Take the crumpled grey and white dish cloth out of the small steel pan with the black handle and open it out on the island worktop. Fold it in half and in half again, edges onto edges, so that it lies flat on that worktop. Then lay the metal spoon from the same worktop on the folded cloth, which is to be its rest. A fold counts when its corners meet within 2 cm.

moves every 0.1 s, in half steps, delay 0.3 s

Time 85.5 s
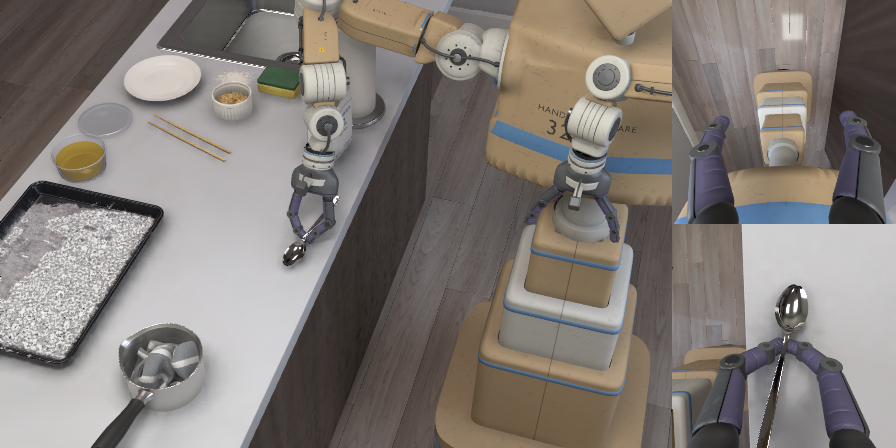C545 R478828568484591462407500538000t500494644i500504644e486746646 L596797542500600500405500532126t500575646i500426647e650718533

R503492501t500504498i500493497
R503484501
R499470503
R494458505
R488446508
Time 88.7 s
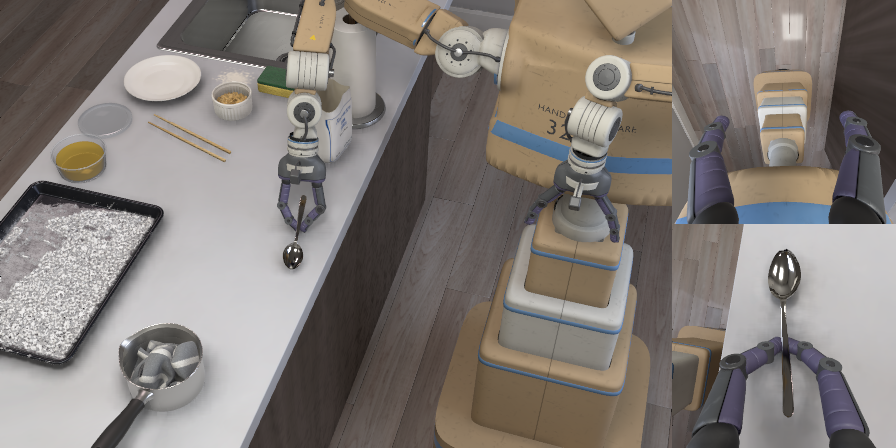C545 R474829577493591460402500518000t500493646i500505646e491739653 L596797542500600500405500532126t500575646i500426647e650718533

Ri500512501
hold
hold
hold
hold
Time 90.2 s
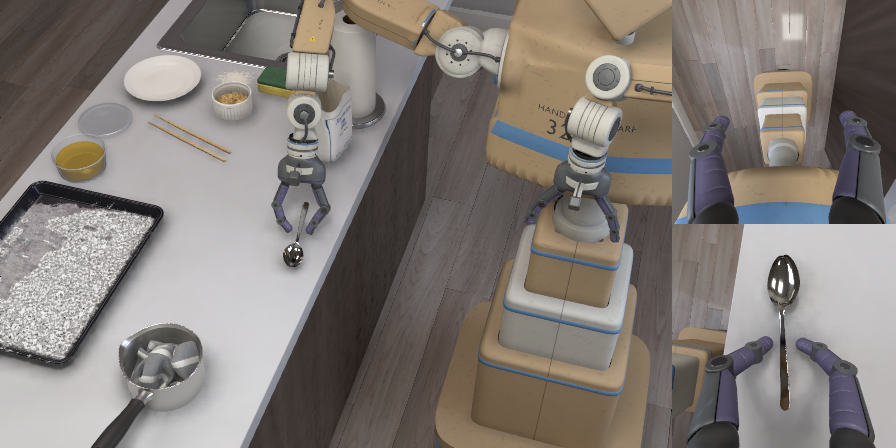C545 R474828574493592460402500519026t500479646i500521647e489742651 L596797542500600500405500532126t500575646i500426647e650718533

R503492483500502500500
R503494492
hold
hold
hold
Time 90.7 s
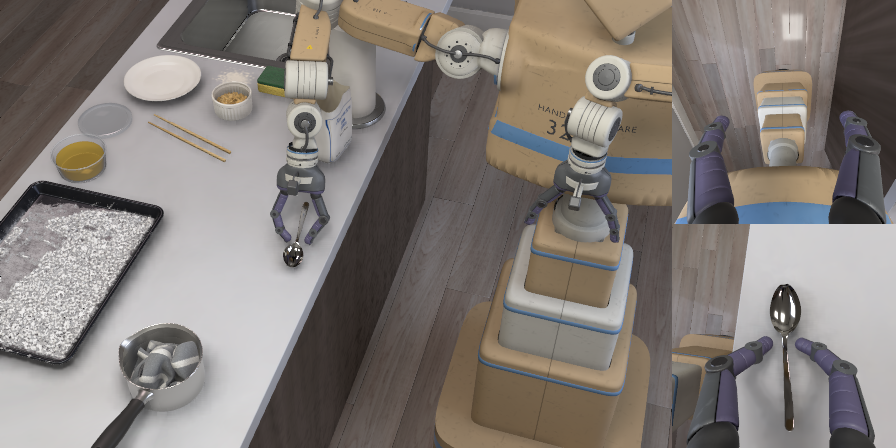C545 R474827567492591460402501521026t500479646i500521647e486747647 L596797542500600500405500532126t500575646i500426647e650718533

Rt500504501i500494500
hold
Rt500505500i500494500
Rt500506500i500494500
Rt500506500i500494500
Rt500506500i500494500
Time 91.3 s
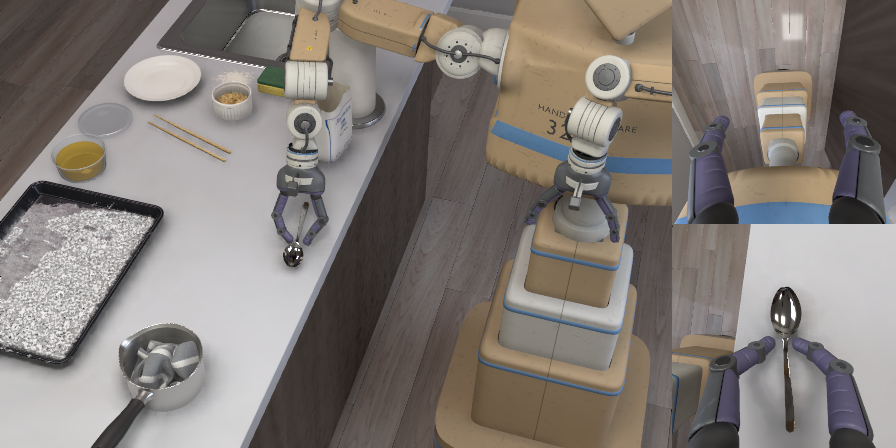C545 R474827567492591460402501521016t500483647i500516647e486747647 L596797542500600500405500532126t500575646i500426647e650718533

Rt500506500i500494500
Rt500506500i500494500
Rt500503499i500495498
Rt500505497i500490495
Rt500508495i500485492
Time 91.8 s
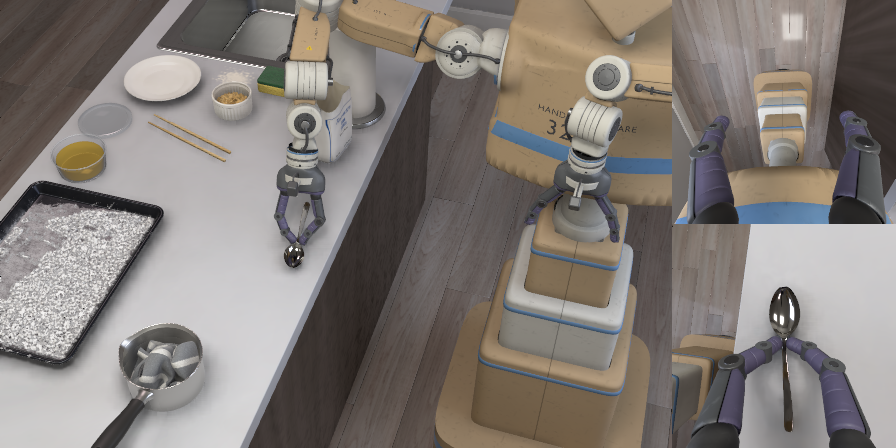C545 R474827567492591460402501521003t500490647i500510648e486747647 L596797542500600500405500532126t500575646i500426647e650718533

R503498501t500509495i500486493
Rt500510496
R503496501t500509497i500489495
R503492501t500506498i500492497
R503484501t500504498i500494497
R503476501
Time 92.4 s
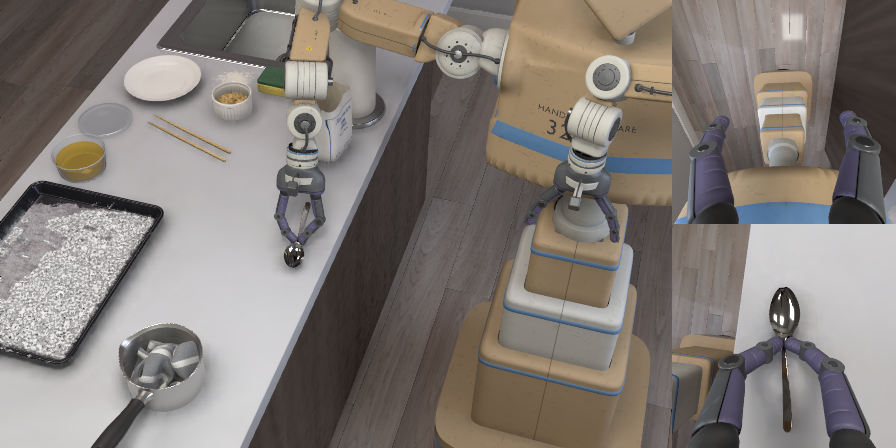C545 R473827567492591460402501521001t500491646i500508647e486747647 L596797542500600500405500532126t500575646i500426647e650718533

R503472501t500502499
R503470501t500503499i500495498
R503472501t500504499i500494498
R502480504t500505498i500492497
R501488502t500506497i500491496
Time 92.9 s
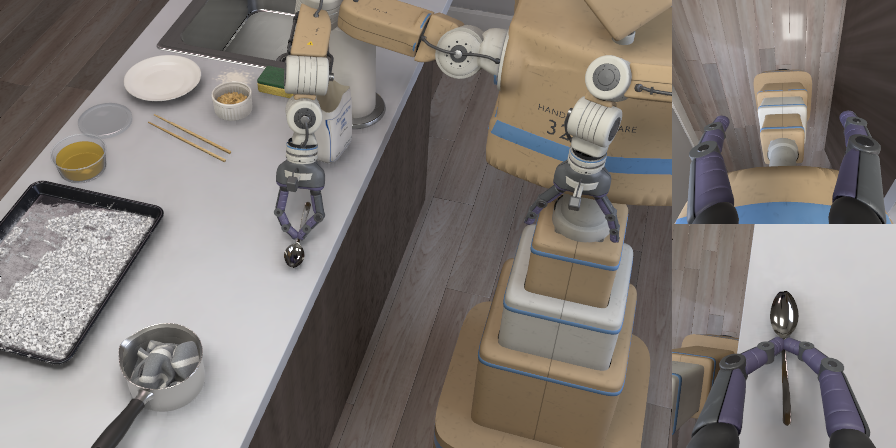C545 R474823567492591460402501521000t500493645i500506645e487746647 L596797542500600500405500532126t500575646i500426647e650718533

R503494501t500506497i500490496
Rt500507497i500489495
Rt500504498i500493497
R504496503t500501499i500498499
Rt500499499i500499499
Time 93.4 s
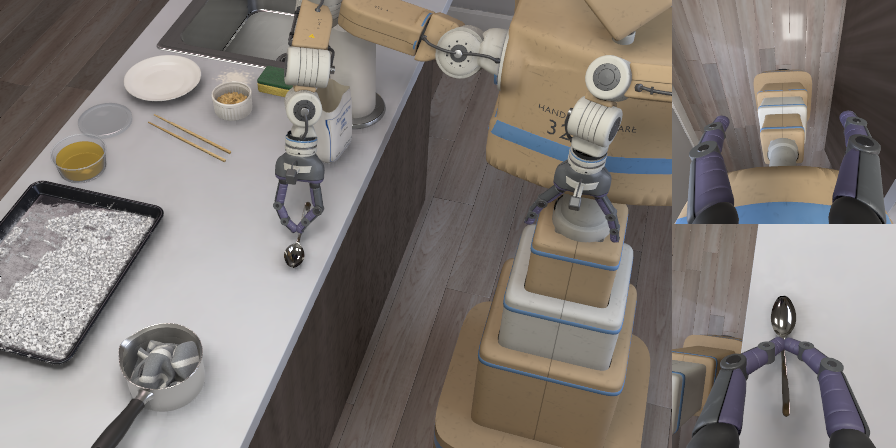C545 R473820567492591460402501521000t500494645i500506646e487745648 L596797542500600500405500532126t500575646i500426647e650718533

Rt500494500i500505500
Rt500489501i500511501
Rt500489501i500513501
hold
Ri500504500
hold
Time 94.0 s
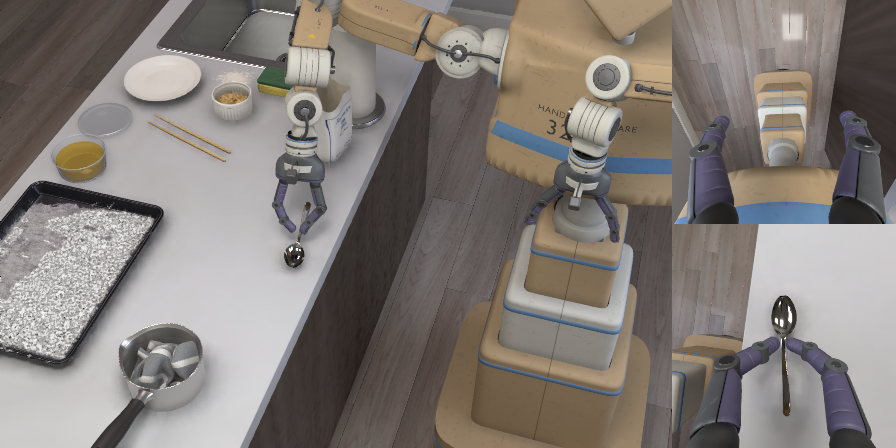C545 R474820567492591460402501521011t500485646i500512646e487745648 L596797542500600500405500532126t500575646i500426647e650718533

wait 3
R503500501
R503506501
R503516501501498502500
R503522501501496502500
R503524501498496501500
R504524503
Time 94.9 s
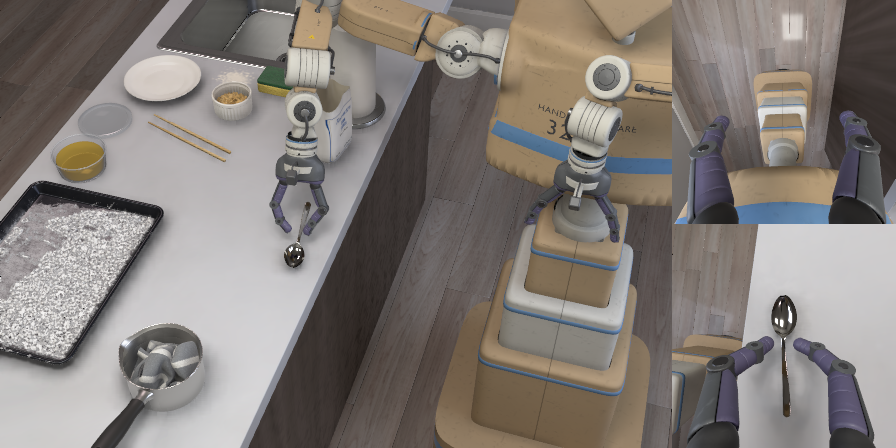C545 R474821567492592460402501521022t500480646i500519646e487746647 L596797542500600500405500532126t500575646i500426647e650718533

R504518503500498500500
R503510501500498500500
R503504501
hold
hold
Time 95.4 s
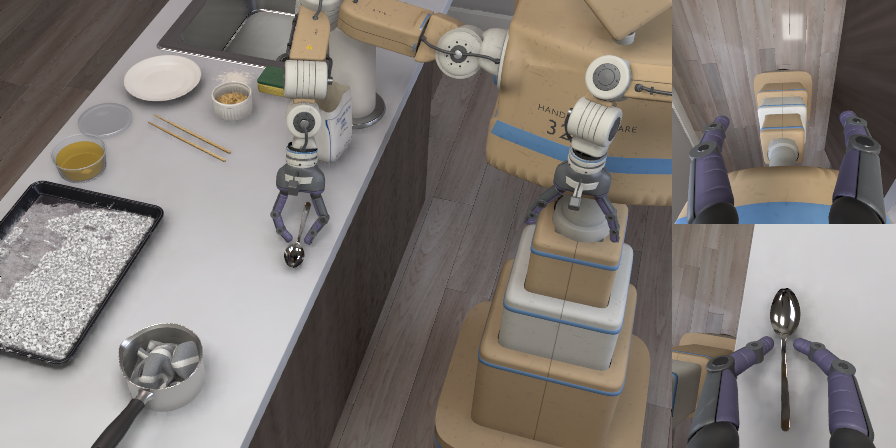C545 R474827567493591460402500519022t500480646i500519646e486747647 L596797542500600500405500532126t500575646i500426647e650718533

hold
Rt500505500i500496500
hold
Rt500505500i500496500
Rt500505500i500495500
Rt500505500
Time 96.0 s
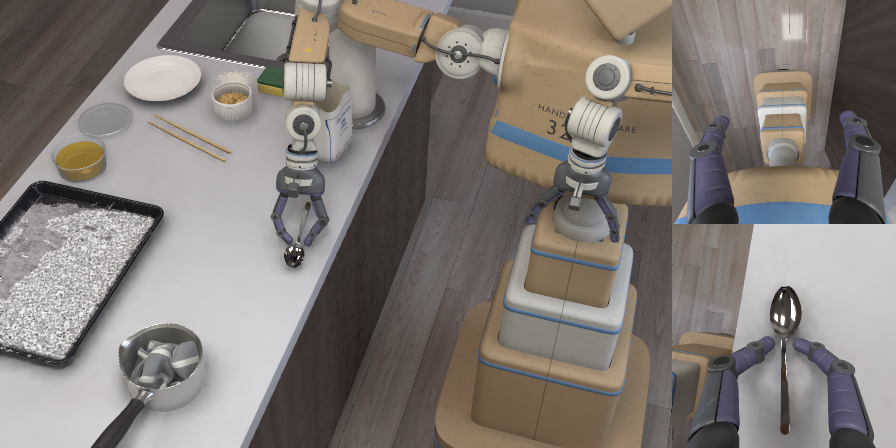C545 R474828567493591460402500518016t500484646i500516646e486747647 L596797542500600500405500532126t500575646i500426647e650718533

Rt500505500i500495500
Rt500505500i500495500
Rt500505500i500495500
Rt500502499i500496498
Rt500505497i500490495
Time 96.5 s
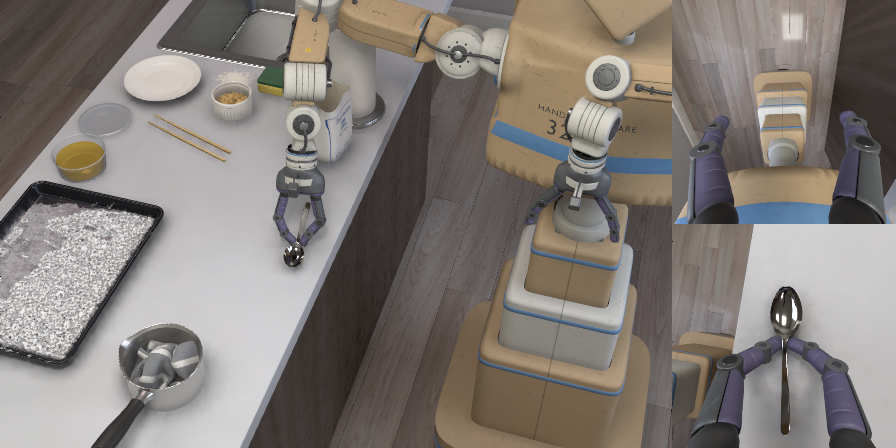C545 R474828567493591460402500518005t500490646i500511647e486747647 L596797542500600500405500532126t500575646i500426647e650718533

Rt500509495i500484492
Rt500510495
Rt500507497
Ri500490496
Rt500501502i500501503
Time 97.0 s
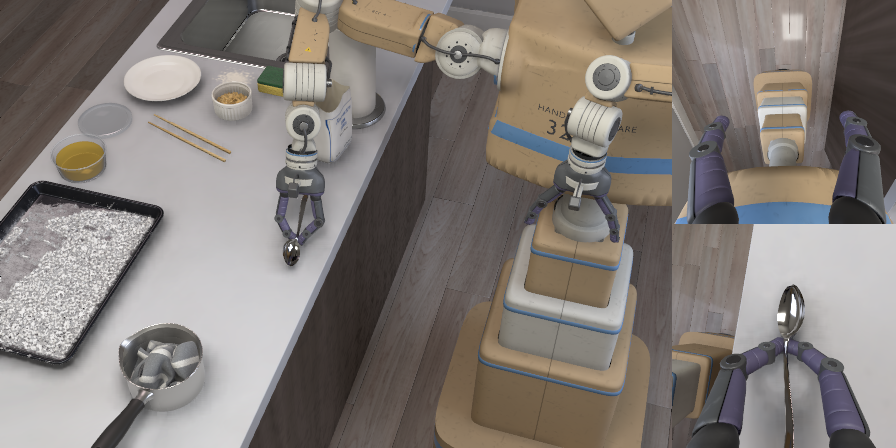C545 R474828567493591460402500518000t500495644i500504644e486747647 L596797542500600500405500532126t500575646i500426647e650718533

Ri500500502
Rt500502499i500498499
Rt500499499i500499499
Rt500488500i500511500
Rt500478501i500524501
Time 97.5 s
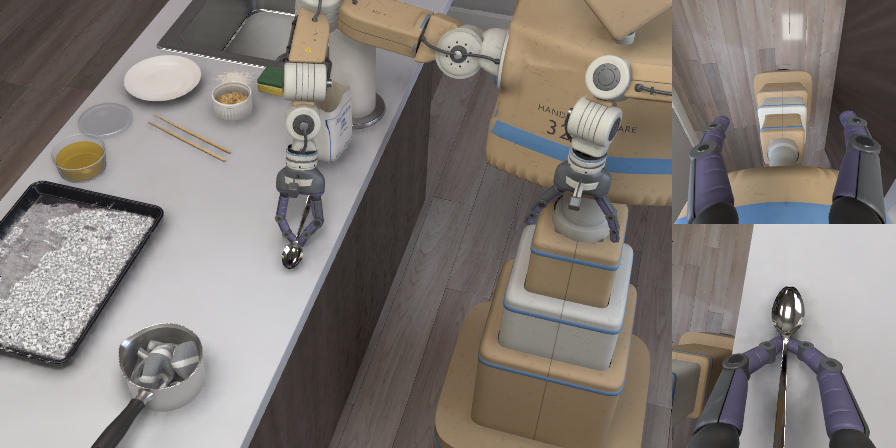C545 R474828567493591460402500518000t500494647i500506647e486747647 L596797542500600500405500532126t500575646i500426647e650718533

Rt500475500i500526501
Ri500519500
hold
hold
hold
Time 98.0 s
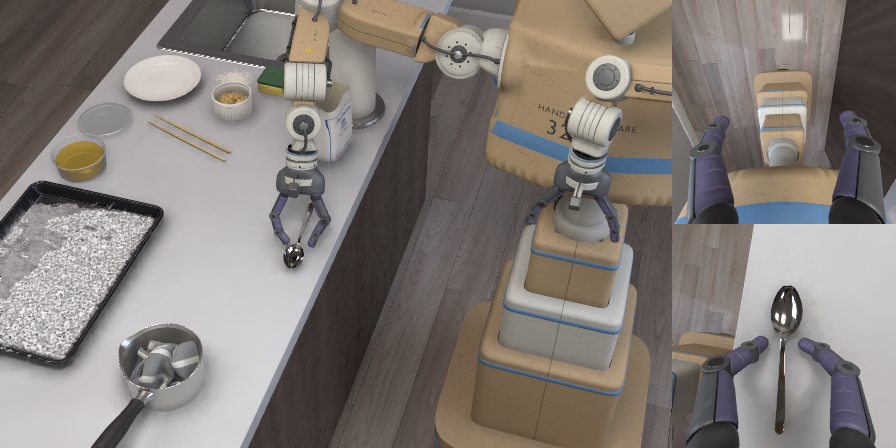C545 R474828567493591460402500518046t500468646i500530647e486747647 L596797542500600500405500532126t500575646i500426647e650718533

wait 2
R503496496
R501496493
R500498487
R499498480500502500500
R500498476
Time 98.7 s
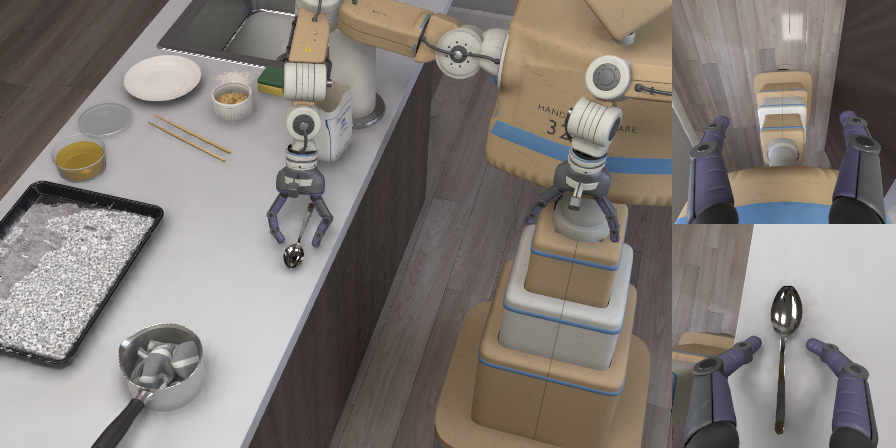C545 R474828567493591460402500518053t500465646i500534647e486748647 L596797542500600500405500532126t500575646i500426647e650718533

R498498477501502502500
R498498483501502502500
R502496490
R503496496
hold
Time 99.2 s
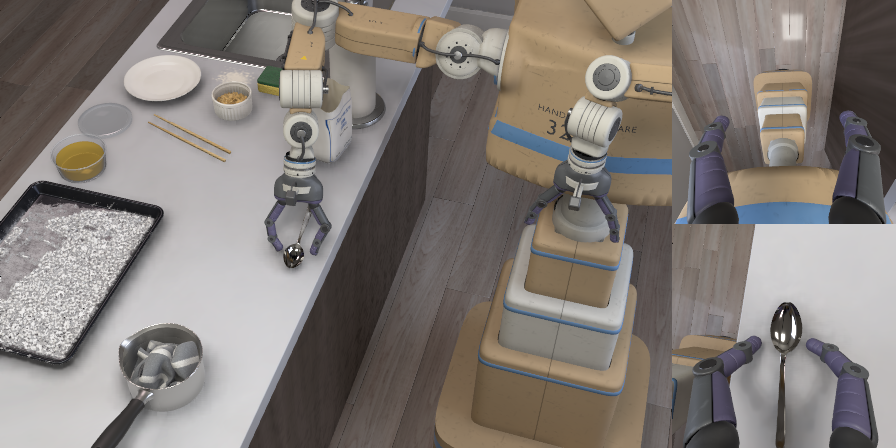C545 R473828561492592460402500519053t500465646i500534647e483758641 L596797542500600500405500532126t500575646i500426647e650718533

hold
hold
Rt500505500i500495500
hold
Rt500505500i500495500
Rt500505500i500495500
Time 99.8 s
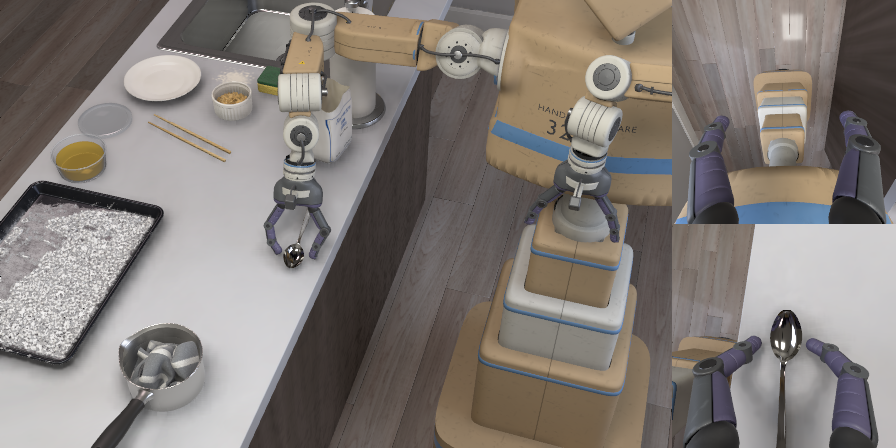C545 R472828560492592460402500520051t500466646i500534647e483759640 L596797542500600500405500532126t500575646i500426647e650718533

Rt500505500i500495500
Rt500505500i500495500
Rt500505500i500495500
Rt500505500i500495500
Rt500506500i500494500
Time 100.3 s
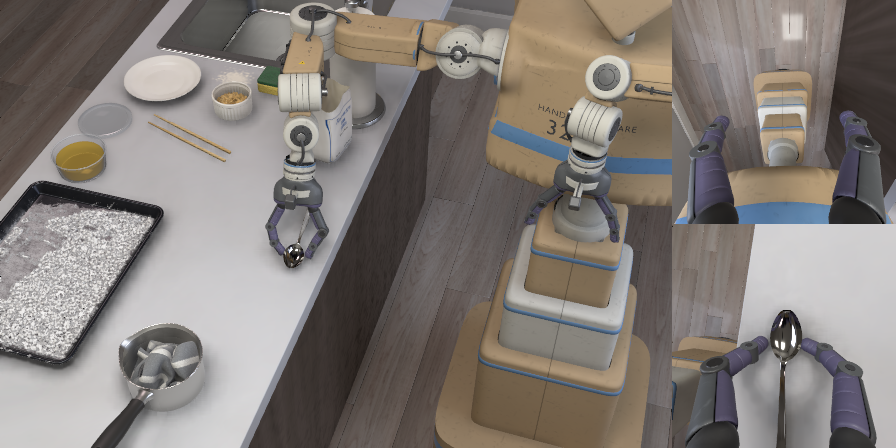C545 R472828560492592460402500520035t500475646i500526647e483759640 L596797542500600500405500532126t500575646i500426647e650718533

Rt500506500i500494500
Rt500506500i500494500
Rt500505500i500494500
Rt500506500i500494500
Rt500503499i500496499
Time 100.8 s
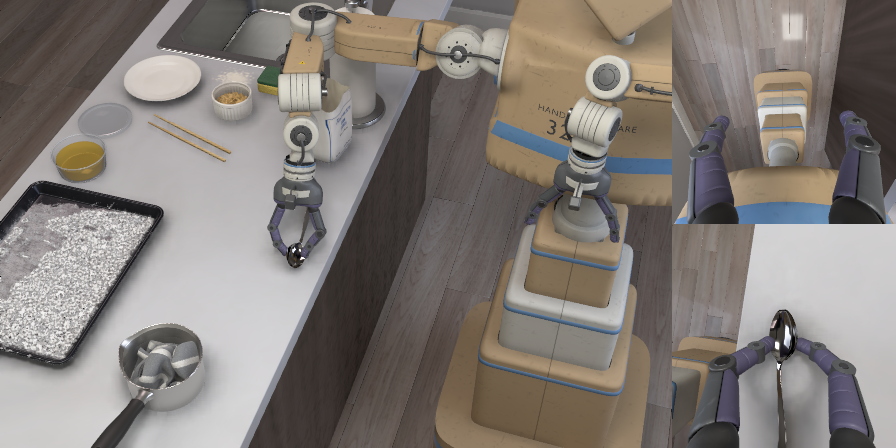C545 R472828560492592460402500520019t500483646i500518647e483759640 L596797542500600500405500532126t500575646i500426647e650718533

Rt500504498i500493497
hold
Rt500506498i500492497
Rt500504499i500495499
Rt500502500i500498500
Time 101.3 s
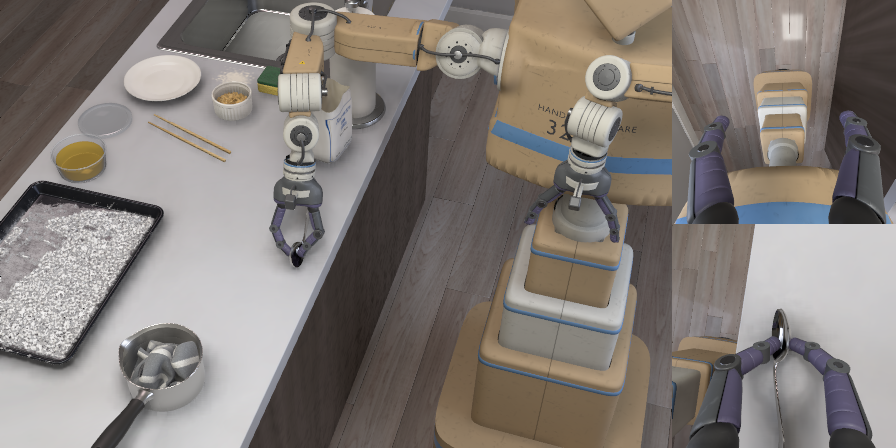C545 R472828560492592460402500520007t500489645i500512646e483759640 L596797542500600500405500532126t500575646i500426647e650718533

hold
Rt500502500i500497499
R503496501t500503499i500496498
R503492501i500495498
R503486501
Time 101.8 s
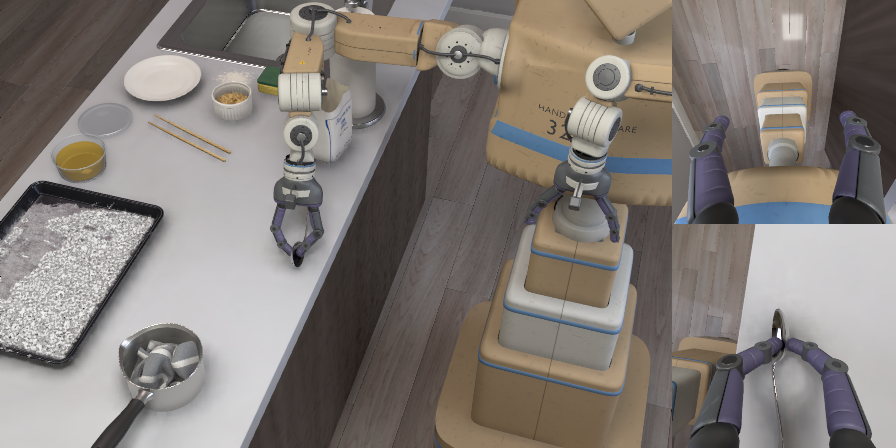C545 R472828560492591460402500520004t500490645i500510646e483759640 L596797542500600500405500532126t500575646i500426647e650718533

R504480503t500503499
R504476503t500502500i500498500
R503474501
R503478501t500502499
R504482503t500503499i500497499
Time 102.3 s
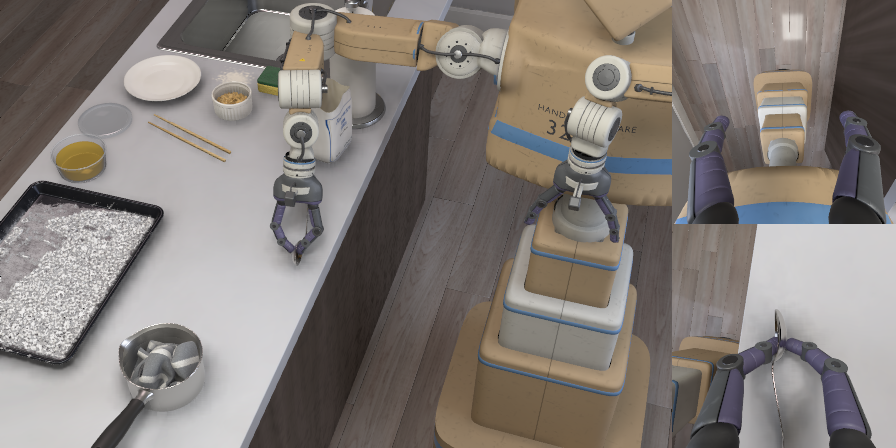C545 R472826560492592460402500520002t500490645i500509645e483759640 L596797542500600500405500532126t500575646i500426647e650718533

hold
R504492503i500496499
R503496501
hold
hold
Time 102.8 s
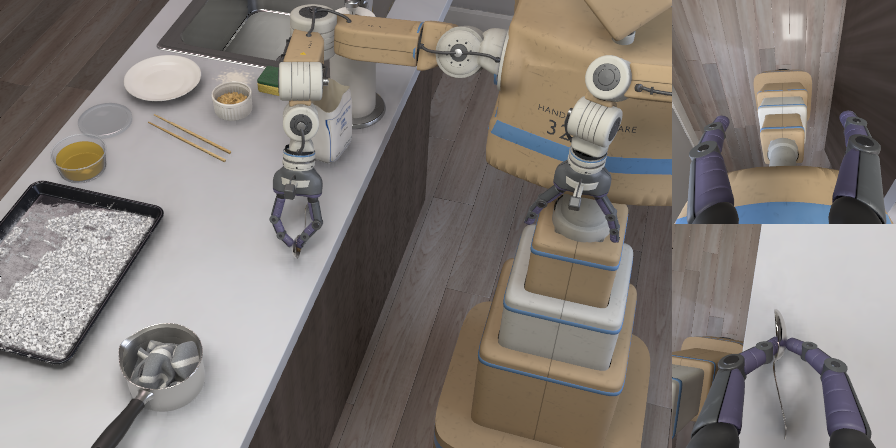C545 R473822560492592460402500520002t500491646i500510646e483759640 L596797542500600500405500532126t500575646i500426647e650718533

R502492504 L503494501
R504478503e500482500 L503480501e496486500
R504460503e500466500 L505462502e496470500
R503446501e499460498 L504450503e496460500
R503448501e500466496 L504450503e495460503
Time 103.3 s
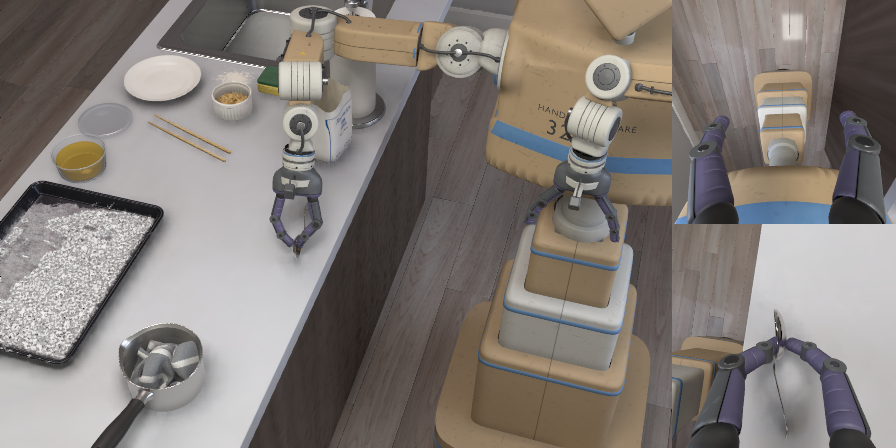C545 R472821560492592460402500520002t500491646i500509646e483759640 L596797542500600500405500532126t500575646i500426647e650718533

R503454501e498466496 L503454501e494462501
R503470501e499470498 L503470501e495474498
Re500486500 Le495490498
hold
hold
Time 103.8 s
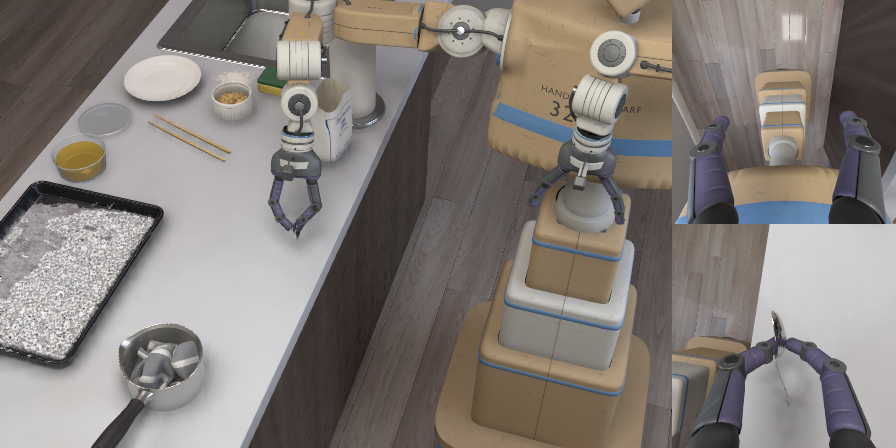C545 R472810560492591460402500520002t500491646i500509646e483750640 L596785542500600500405500532126t500575646i500426647e650709533

hold
hold
R491496509500504500500t500504499i500494498
R476498516499510498500t500505498i500493497
R454500524497520499500i500492497
R438502532496526497500t500506498e508464521
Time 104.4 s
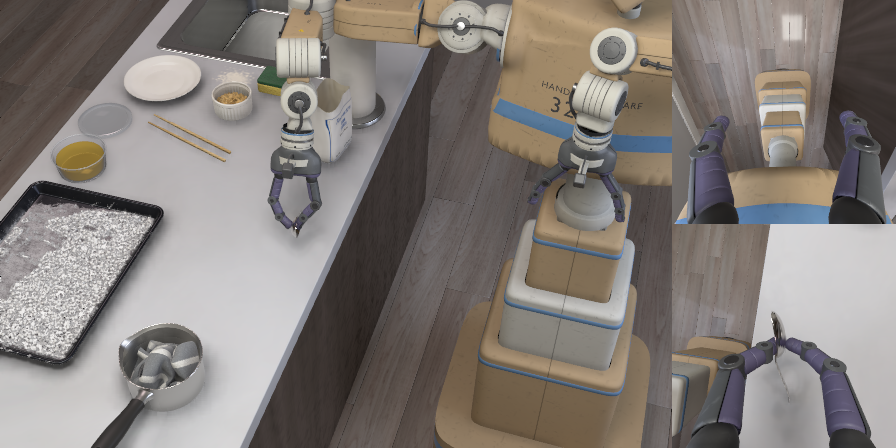C545 R472809560492591460402500520002t500491646i500509646e483747640 L596785542500600500405500532126t500575646i500426647e649707532

R427502537496530497500t500506497i500491496e507468514
R421502538498532496500t500506498i500492497e504478509
R419502539499534498500i500491496
R419502539497534499500t500505498i500492497
R419502539496534497500t500506497i500491496
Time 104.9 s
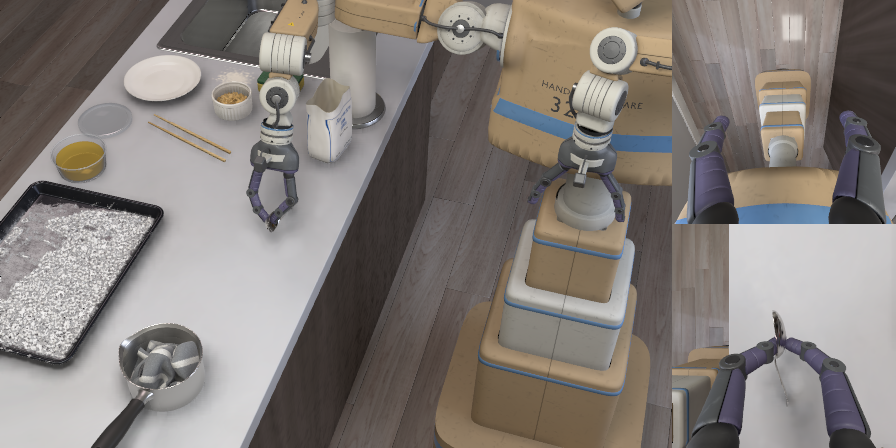C545 R457811567486591461408503539000t500492646i500509646e485739645 L596784542500600500405500532126t500575646i500426647e649707532

R420502541496534497500
R418504542497534499500t500507497i500489495
R422504542497534499500t500508496i500487494
R428506544496534500500t500509496i500485493
R434508547490532503500t500511495i500483492
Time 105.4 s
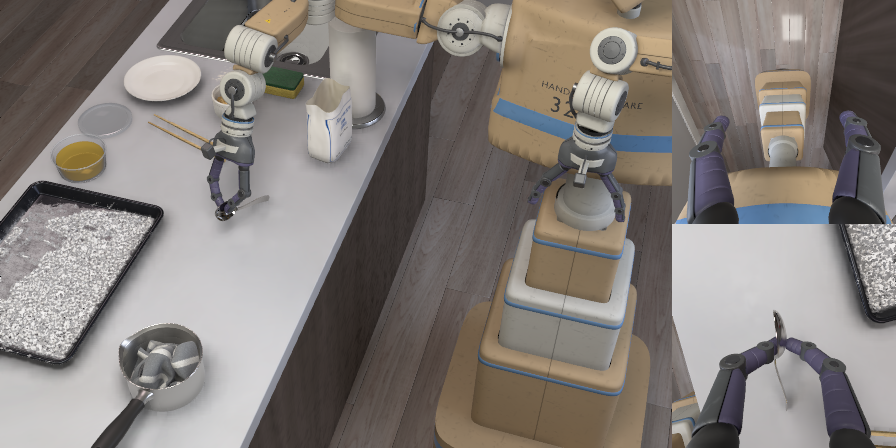C545 R435812576478591464424507565000t500492646i500509646e484742643 L596784542500600500405500532126t500575646i500426647e649707532

R440508551486532507500t500512494i500482491e506468522
R449508556483530510500e511458532
R453510560478530510500
R455510559478530510500
R453512558478532510500
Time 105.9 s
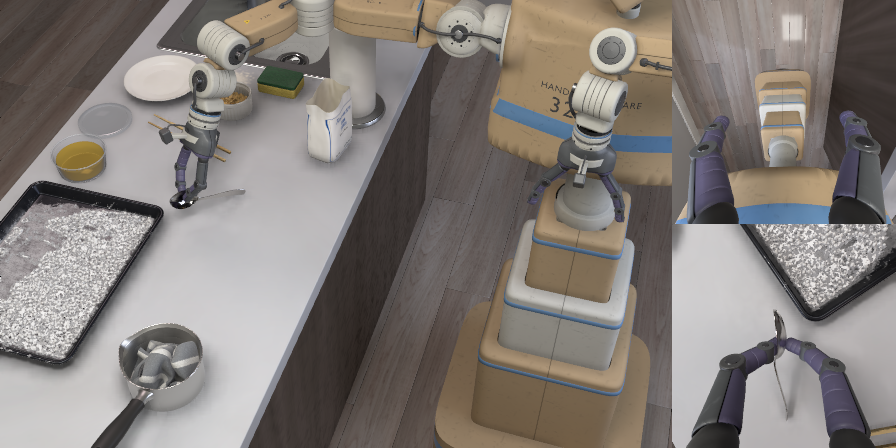C545 R417815587469588465443512581000t500492646i500508646e484743642 L596784542500600500405500532126t500575646i500426647e649707532

R452510556478532510500
R452510556478532510500
R452510556478530510500
R452512556478530510500
R453514554478530510500
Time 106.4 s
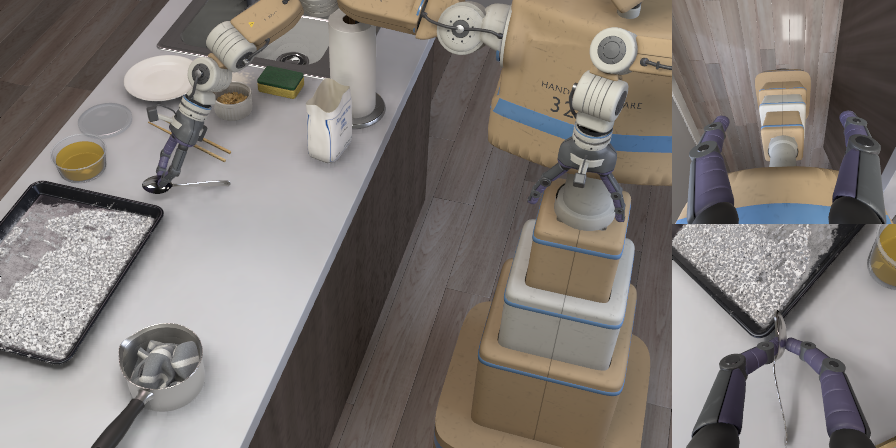C545 R403818601452578461466524591000t500493645i500508646e486739649 L596784542500600500405500532126t500575646i500426647e649707532

R462514545483526510500
R470516534486520509500
R484520521492512506500
R495522509496506502500
R502516504t500509496i500485493
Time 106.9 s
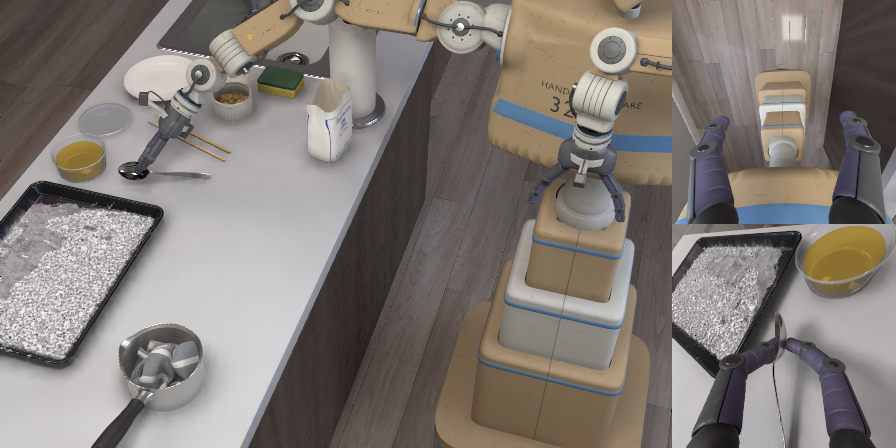C545 R389822616435566462488540591000t500493645i500508646e485748647 L596784542500600500405500532126t500575646i500426647e649707532

R504510503t500505498i500490496
R504504500t500504498i500492496
Ri500492497
hold
hold
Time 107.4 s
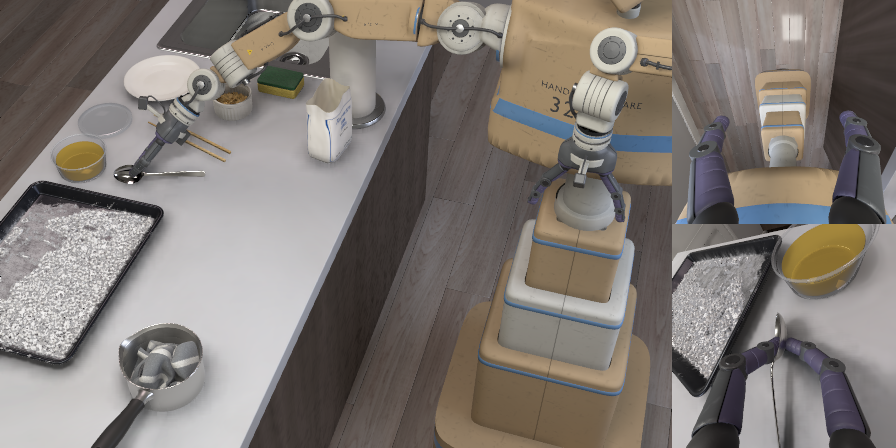C545 R387827618433564463492543590000t500492646i500508646e485753644 L596784542500600500405500532126t500575646i500426647e649707532

hold
hold
R505494502
hold
hold
R504494500
